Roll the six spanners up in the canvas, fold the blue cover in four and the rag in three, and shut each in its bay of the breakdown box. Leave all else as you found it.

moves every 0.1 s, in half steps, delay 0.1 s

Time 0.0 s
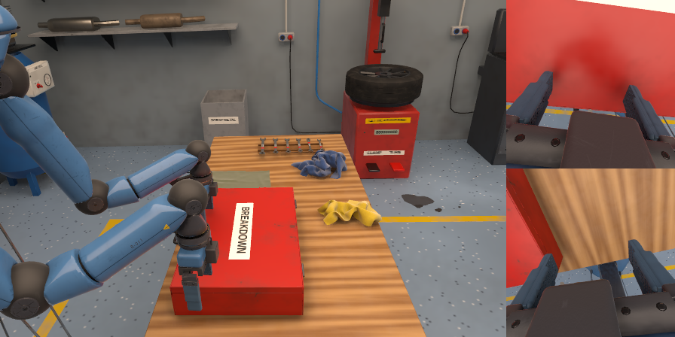C528 R464656406501600500489500401094e394623376 L453681513499600500489500401094e384635476

hold
L501496502
L502492506502496499500
L505484514500492497500
L509476521500490497500
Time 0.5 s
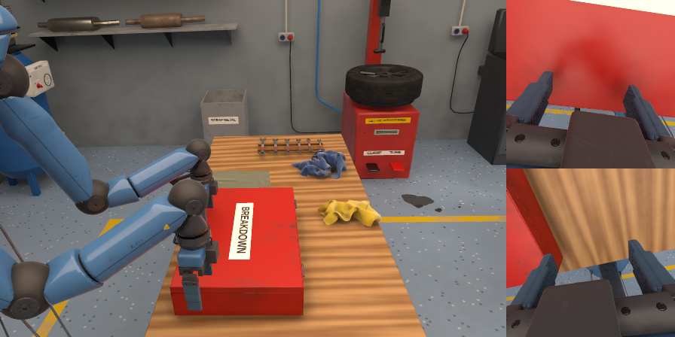C528 R464656406501600500489500401094e394623376 L454679514500600500492500400094e385635476

L511466530502486496500
L511460537504482495500
L515450542502480493500
L516442546502478493500
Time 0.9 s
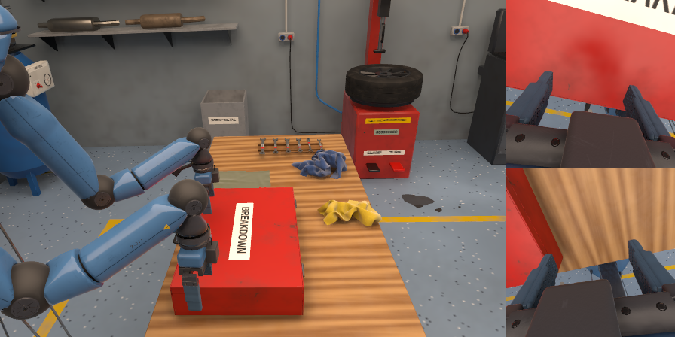C528 R464656406501600500489500401094e394623376 L456672521503600502503502400094e387633479

L519436551504474492500
L520436555505472491500
L520434558504472492500
L522432564504470492500
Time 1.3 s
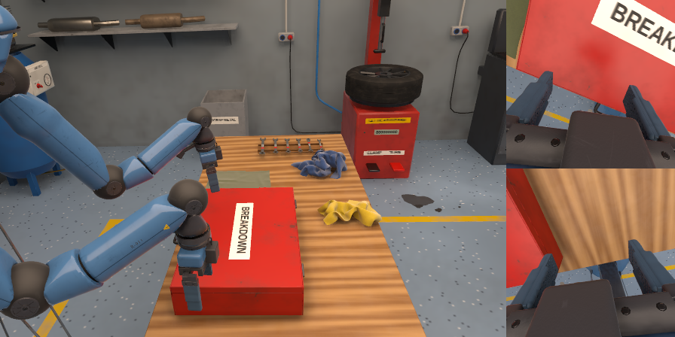C528 R464656406501600500489500401094e394623376 L460658533509599506523504403094e393629486

L523430566505468491500
L524430563504468489500
L524430560504470489500
L523430558505470491500
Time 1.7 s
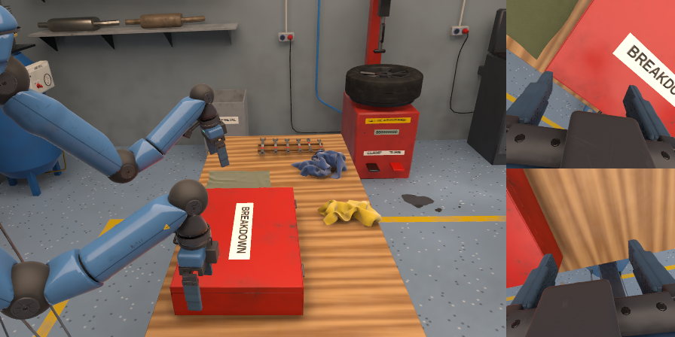C528 R464656406501600500489500401094e394623376 L466642547514598512547504412094e401622495

L520430558505470491500
L517432558505470491500
L516436556504472492500
L515440552504476492500
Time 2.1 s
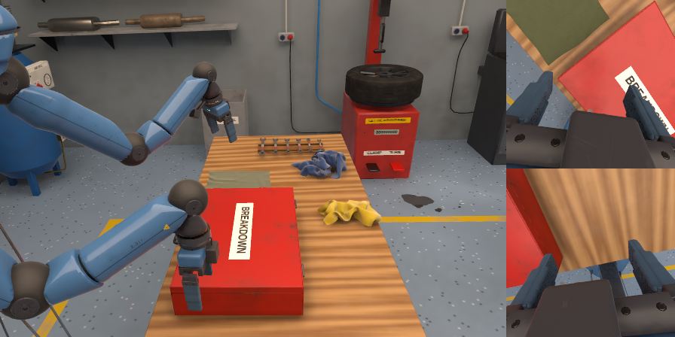C528 R464656406501600500489500401094e394623376 L470627560517597519566503425094e407613503

L515448549504478492500
L514454545504478492500
L512460539504482495500
L512466531504486495500
